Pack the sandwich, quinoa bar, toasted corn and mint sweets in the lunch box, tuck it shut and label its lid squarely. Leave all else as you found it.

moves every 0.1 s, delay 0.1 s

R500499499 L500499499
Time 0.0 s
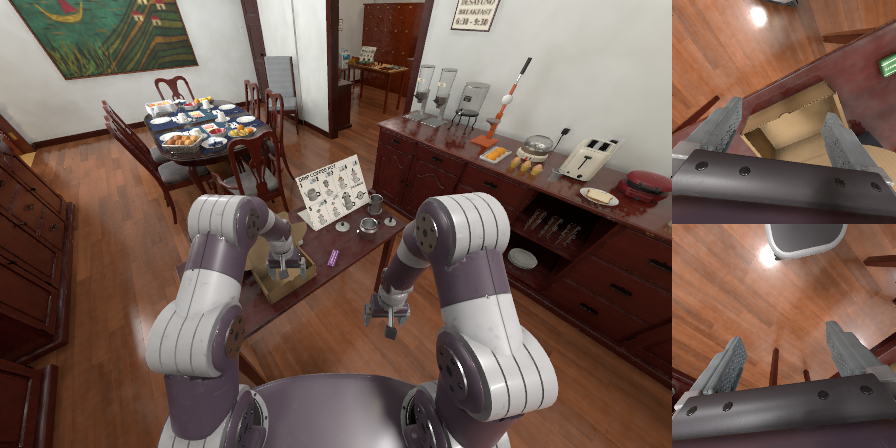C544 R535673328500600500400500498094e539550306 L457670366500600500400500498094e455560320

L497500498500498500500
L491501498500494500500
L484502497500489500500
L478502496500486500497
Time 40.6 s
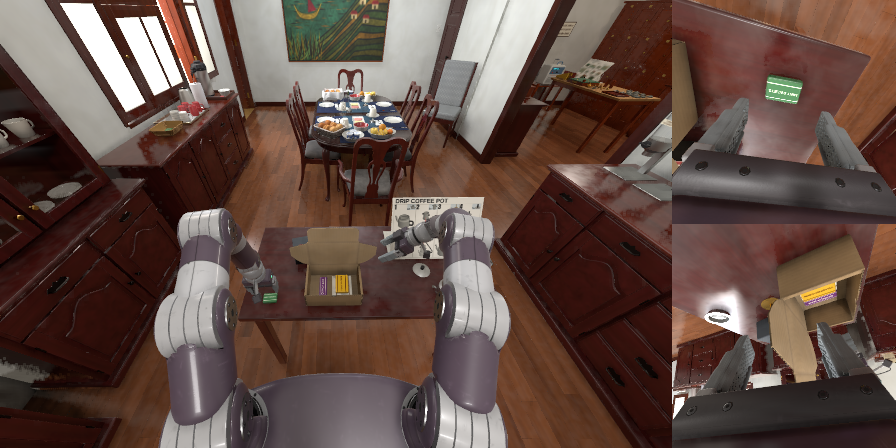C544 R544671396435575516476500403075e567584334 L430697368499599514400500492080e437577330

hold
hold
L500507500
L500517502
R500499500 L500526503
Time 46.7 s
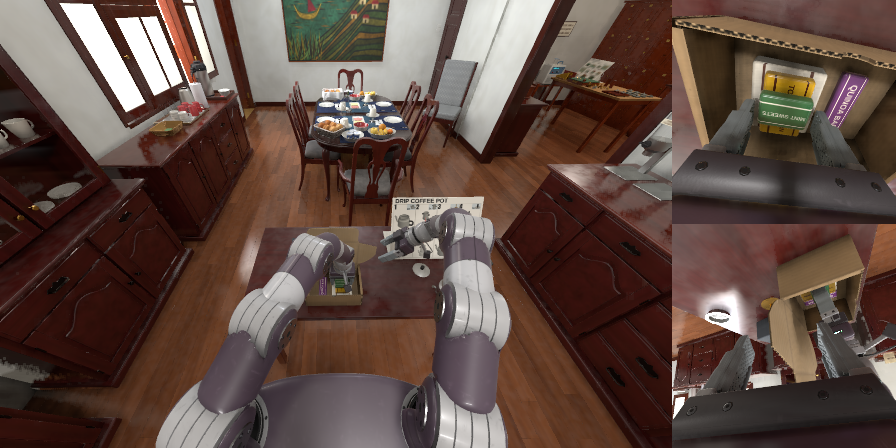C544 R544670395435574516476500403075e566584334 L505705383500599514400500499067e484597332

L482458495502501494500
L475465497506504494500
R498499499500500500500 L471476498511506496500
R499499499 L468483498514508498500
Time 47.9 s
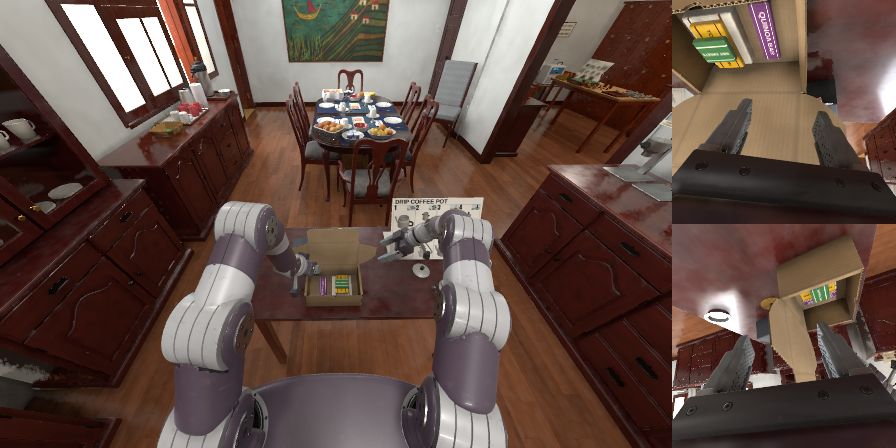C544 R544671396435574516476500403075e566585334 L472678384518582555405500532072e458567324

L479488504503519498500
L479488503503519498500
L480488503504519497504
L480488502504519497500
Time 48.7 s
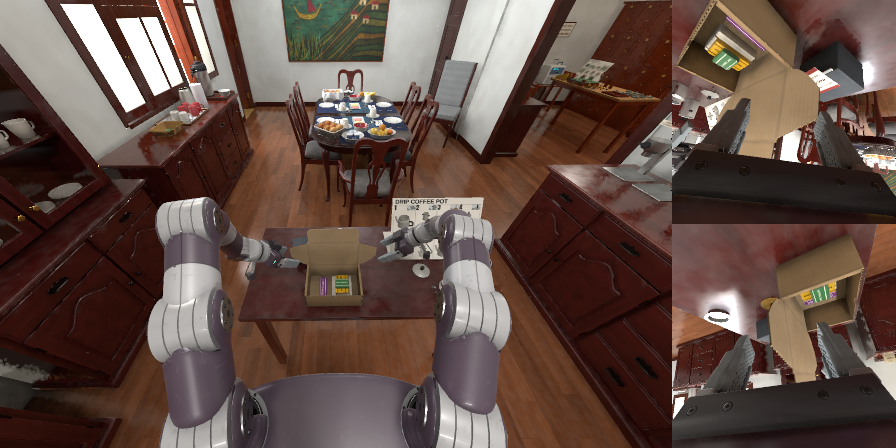C544 R544671396435574516476500403075e567585334 L455668387553574543436501577076e434567326

L486499508501519500503
L490505511500518501500
L495510511500516501496
L498510509500512501500
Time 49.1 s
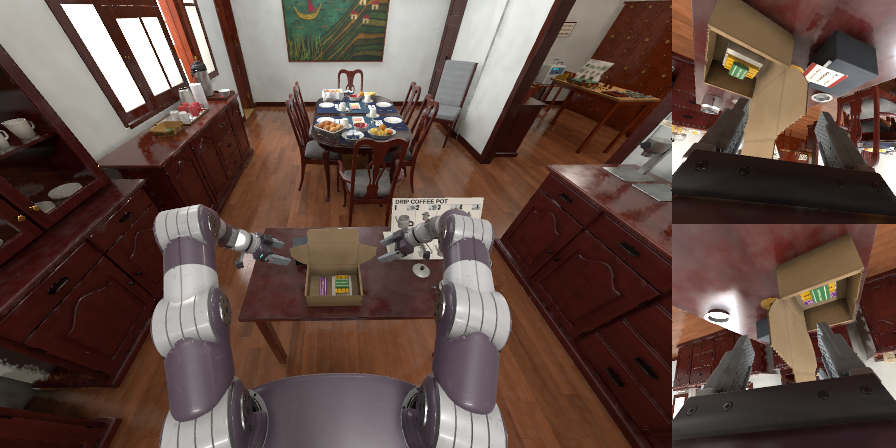C544 R544671396435574516476500403075e567585334 L450668390562573529457500590079e428576330

L498507506500508501500
L499503502
hold
hold
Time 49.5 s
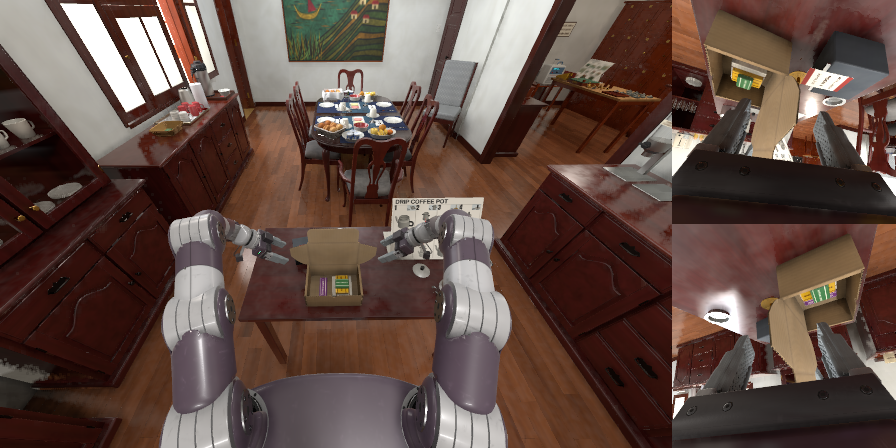C544 R544671395435574516476500403075e567585334 L449672394565574518473500596075e427584333

hold
hold
hold
R495505500 L505504501500500501500
R489511501500500500492 L510510503500501501492
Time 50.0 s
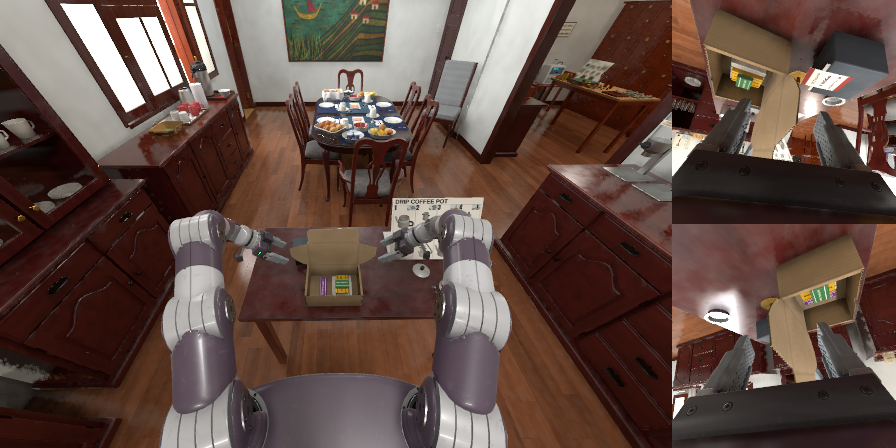C544 R544671395435574516476500403075e567585334 L449672394565574518473500596075e427584333

R485516503 L514515504
R484517504500500500485 L516517505500500500487
R487515502 L513515504
R490511501 L509511501
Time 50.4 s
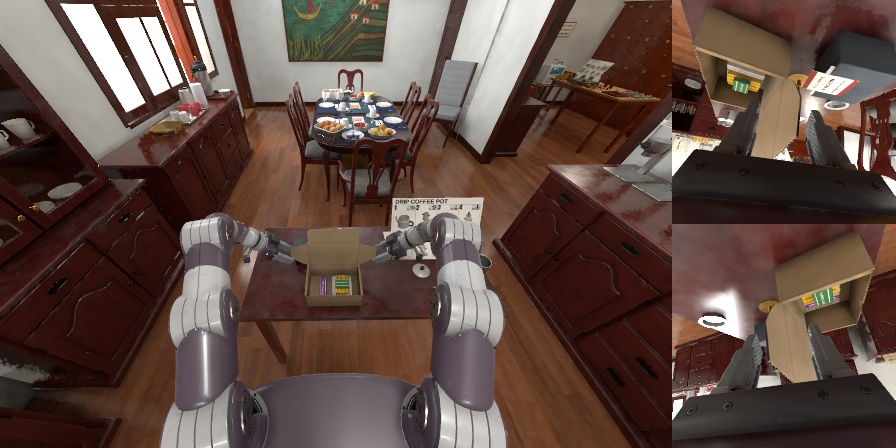C544 R538678397435574516476499403055e564590336 L454678396564574517473500596055e430589336

R495505499 L504505499
L501500499
R500499499
R500499499501500500460 L500499499500500500460
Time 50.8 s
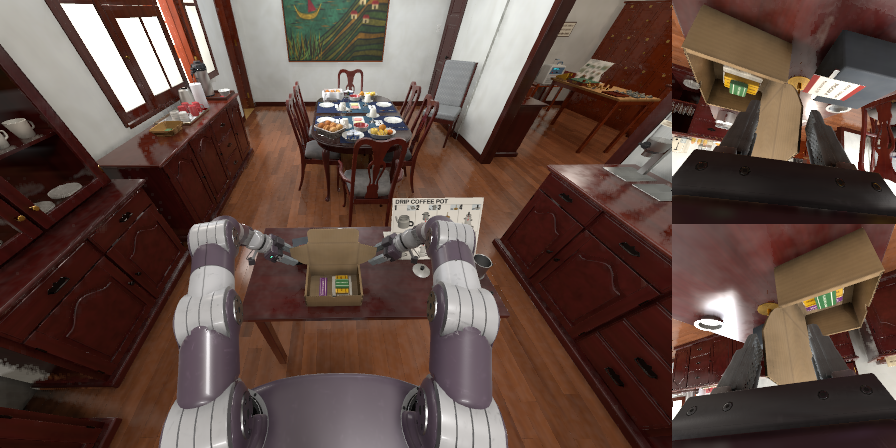C544 R535681397435574516476500403055e562592337 L457681397564574518473500596055e432591337

R500499499501500500460 L500499499500500500460
R500499499500500500460 L500499499501500500460
R500499499500500500485
hold
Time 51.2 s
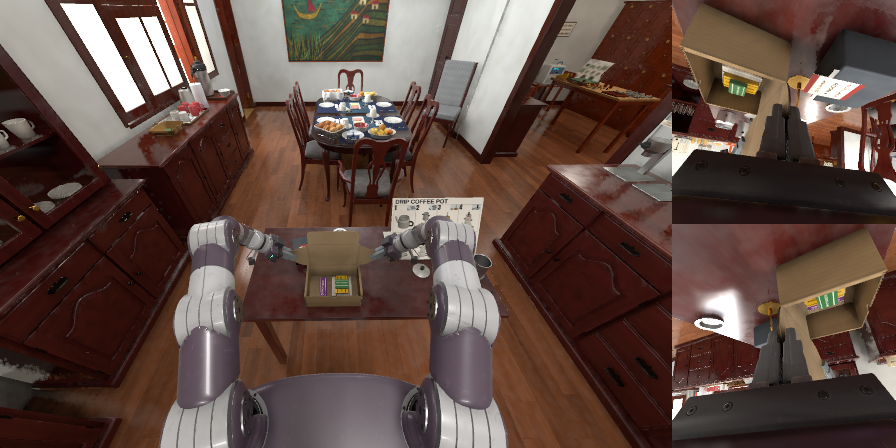C544 R535681397435574516476500403007e562592337 L457681397564574518473500596007e432591337

hold
R500499499500501500500 L500499499500499500500
R499499498500504500500 L501499498500496500500
R499499496500508500500 L501499496500492500500
R498498494500512500500 L503499493500488500500
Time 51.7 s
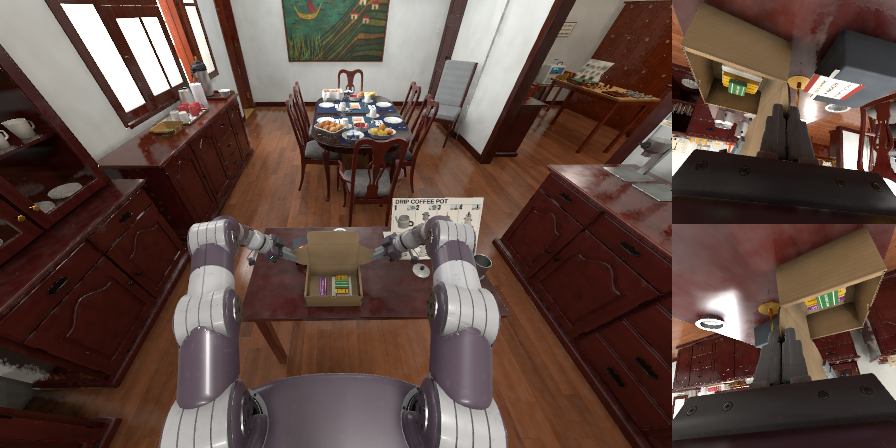C544 R535681397435574517475500403006e562591337 L457681397564574518473500596006e432590337

R496498492500515500500 L504498491500485500500
R495498491501517500500 L505498491501483500500
R494499490501518500500 L506499490501482500500
R493500489501518500500 L507499490501482500500
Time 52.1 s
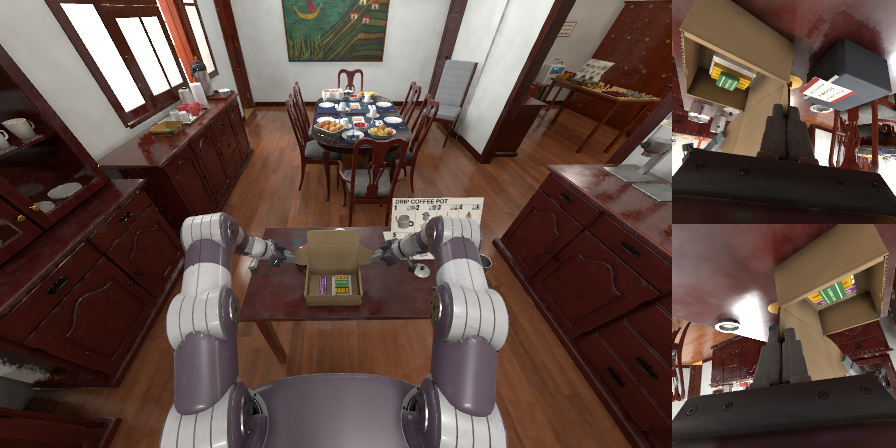C544 R534681395440574532453501411006e560584333 L458681394559574533451499587006e433583334

R493500489502518500500 L507500490502482500500
R493501490503518501500 L508500490503482500500
R493501490503517501500 L509501489503483499500
R493502490504517501500 L509502490504483499500
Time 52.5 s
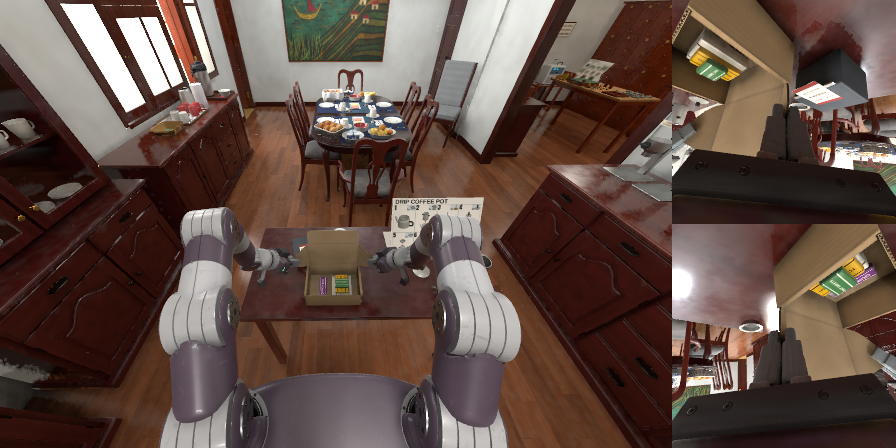C544 R532681391451572550431503428006e556579328 L461681390547572551429497570006e438577331

R492503490504517502500 L508502491505483499500
R491503490505517502500 L508502491505483498500
R491502490506517502500e480506492 L509503492506483498500
R491503491506517502500e479507496 L509503493507483498500
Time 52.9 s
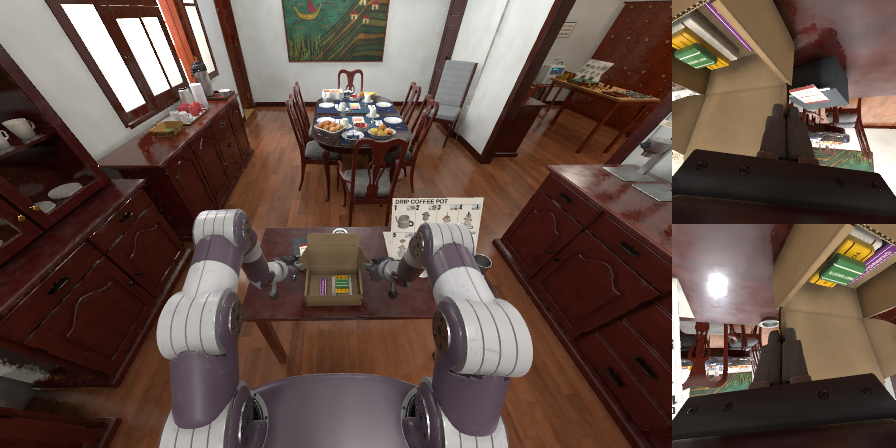C544 R529683387465567565414505449006e548579323 L464682387533568566413495549006e445577330

R491504492507516503500 L508503493507483497500
R490504493507516504500 L508504493507483497500
R491504493508516504500e486508498 L509505493508484497500e532517509
R491505493509516504500 L509505493509484496500
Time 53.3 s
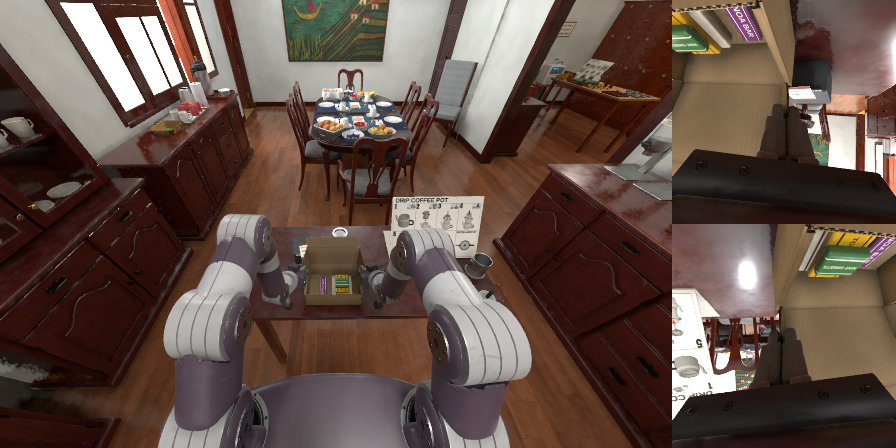C544 R526682384481559578404505473006e539581321 L467683384517559579403495525006e456580330

R491506494510516504500 L508506494510484496500
R492508493511514504500 L508507493511486496500
R493510493513511504500 L507508494513489496500
R495512493515507503500 L505510494516492497500
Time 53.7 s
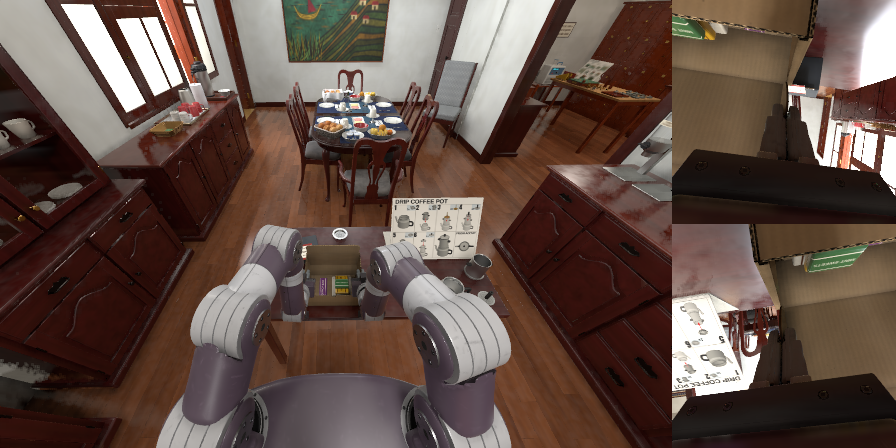C544 R523687382497546589400501496006e528592320 L470687381501547588400499502006e470591331

R497513493516504502500 L503512495517496498500
R499513494516501501500 L502512495517499500500
R500512496515499500500 L500512495515501501500
R499509497512499500500 L500509496511501501500
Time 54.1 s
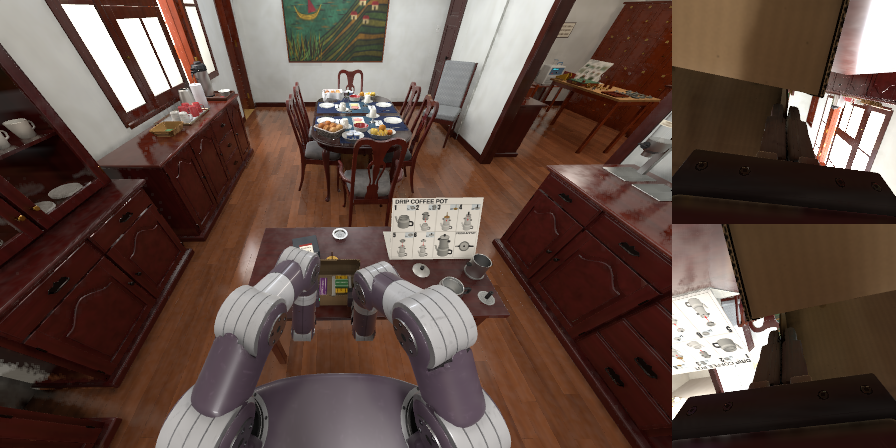C544 R522692379502525597400498503006e521609319 L471692379496524597400502495006e477610331

R499506497508499500500 L500506497507501500500
hold
L500500498501500500500
hold
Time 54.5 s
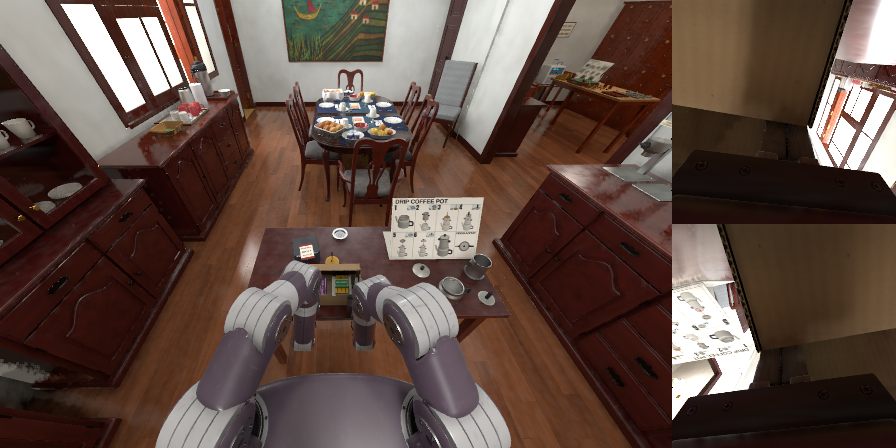C544 R522695378501512599400498501006e522619319 L471695378497512599400502496006e477620330

hold
R500499499500500500514
hold
hold
